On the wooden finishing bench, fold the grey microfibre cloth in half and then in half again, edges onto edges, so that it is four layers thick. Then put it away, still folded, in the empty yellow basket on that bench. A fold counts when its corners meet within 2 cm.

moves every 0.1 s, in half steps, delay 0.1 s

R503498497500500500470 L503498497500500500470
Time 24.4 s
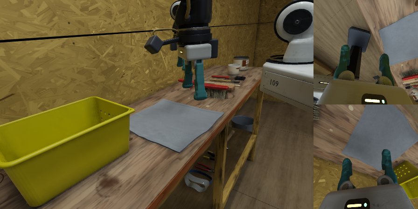C522 R519534434500600500512500401072e574435402 L514531346500600500488500599072e574440314

R494504500501506502500 L506506508501506502500
R483514501501514504500 L511516522501514504500
R470524505501522507500 L518528540501522507500
R457532508503530510500 L522538554502530509500
R450536509505534512500 L526542562503534510500
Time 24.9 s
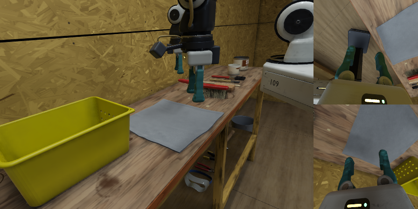C522 R513539435496600501498501400042e569438404 L516537353496600501502499600042e574441317

R448540507505536512500 L529544565505536512500
R448540507505538512500 L529544565505538512500
R448538507505538512500 L529544565505538512500
R448538507503536513500 L527544563505536512500
R450540509503536513500 L529544565505536512500
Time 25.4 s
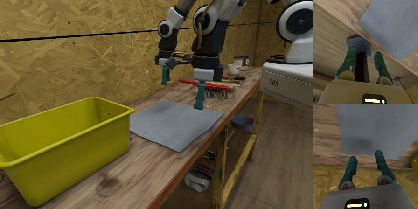C522 R500549437489599506468503405042e559444407 L522547369489599506532498595042e572445323

R447544508505536512500 L528550568505538512500
R445548510505536512500 L530556569503536510500
R442558509505534512500 L531562571505532509500
R442564509503530510500 L531568571505528509500
R454560507504522507500 L526562559504522507500
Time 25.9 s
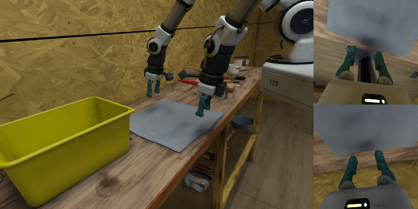C522 R484564440483598514439501421042e543458407 L530564389483598514561499579042e569456337

R467548504502514506500 L519548544502514506500
R482528500 L512528524503508503500
L506510508
R502498499
hold
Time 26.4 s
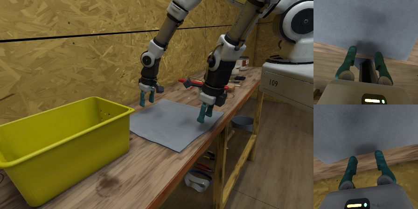C522 R479571441482597516434500425042e538465407 L532572395482597516567500575042e569461343

hold
hold
hold
R503496497
R503494497 L503496497
hold
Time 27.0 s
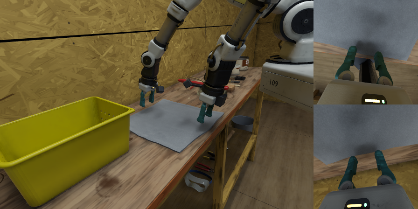C522 R480571441482597516434500425042e538465407 L532571395482597516566500575042e569461343

hold
hold
R502508499 L502508499
R502524499 L503524497
R502536499500502500500 L504536499
R503536500 L504538499
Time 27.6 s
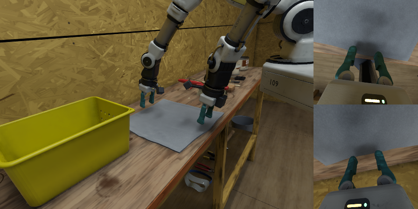C522 R479575441482597516434500425042e536468407 L533575395482597516566500575042e568464344

R504526499 L502526499
R503514497501500502500 L503514497
R502506496 L503506497
R503506497 L503506497
hold
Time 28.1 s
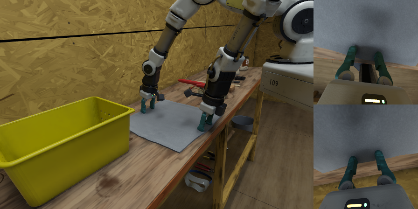C522 R480580441482597516433500426042e535471408 L533580395482597516567500575042e567467346

hold
hold
R503504497499500498490 L502506499499500498490
R503504497500500500490 L500506500499500498490
R503504497500500500490 L500506500500498500490
R505504496502500499490
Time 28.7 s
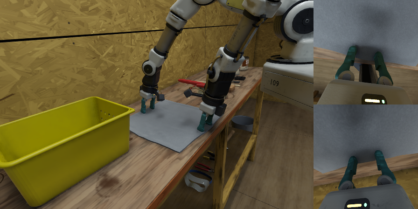C522 R480580441481597516433500426033e535471408 L533580395482597516566500575042e567467346

R503504497500500497490 L502506499500500500490
R503504497499500498490 L502506496499500498490
R504504499500500500490 L502506496500500500490
R504504499500500500490 L503506497500500500490
R504504499500500500490 L503504497500500500490
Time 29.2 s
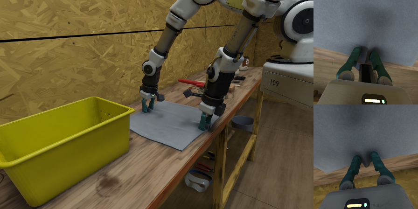C522 R480580441482597516433500426022e535471408 L532580395482597516566500575023e567467346

R503502500500500500494 L502504499500500500493
R503502500500500500494 L502504499500500500494
R502502499
hold
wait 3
R498478504500494497500 L505480512506496495500
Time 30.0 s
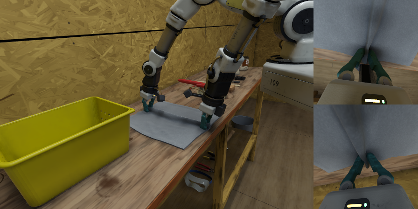C522 R480580441481597516433500426005e535471408 L532580395482597516566500575005e567467346

R495454510500490497500 L509456526514490488500
R493432514500486500500 L512434539520486483500
R494422515500482500500 L517422545524484482500
R493420519500482500500 L518418553524484482500
R491424521500482500500 L516424560525482484500
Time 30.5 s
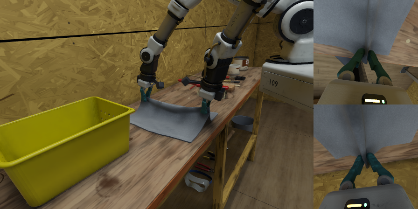C522 R478564445480597514443501418005e541462410 L535564406491595531555479581005e565461338

R491432526500480503500 L513432568522480486500
R493440529501478504500 L512440573522480489500
R493444532501480504500 L516444578521480490500
R493442532501480504500 L516444578522480492500
R495442531501480504500 L515444576520480493500
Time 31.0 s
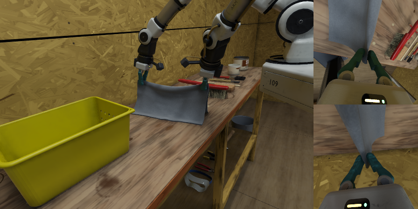C522 R475550452476596511457500410005e546458414 L538550423494589545539460583005e566459339

R495444528503478503500 L514446575520480493500
R494454521501476502500 L514454572522478492500
R491470508499476498500 L513470562519476492500
R489508478498480494500 L508506525512478495500
R490544448498484491500 L503542485503484500500
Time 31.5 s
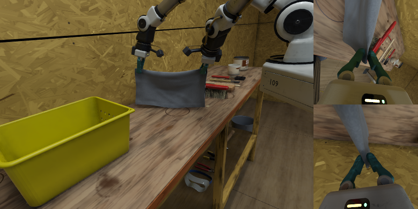C522 R472541456474596505478500402005e549458418 L541541441489581558518445581005e572462346

R493560430500488494500 L497562453494490502500
R494560424500492497500 L495562441488492502500
R495558426500494500500 L497560440487494503500
R495558429500496500500 L497558440487494503500
R495556429501496502500 L494558437487496503500
